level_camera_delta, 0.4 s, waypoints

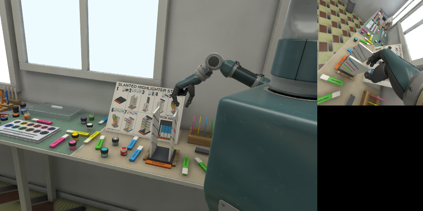R 126 270 861, -1 100 3, -97 -2 24, 24, tips 15 27 125, 24 66 125, 6 66 125, -10 40 65, -22 40 58. Base. Camera 542, 3 32 95, 100 -8 0

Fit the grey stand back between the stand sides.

R616501586497498500501t500500500i500500500m500500500r500500501l501500501 B500500500
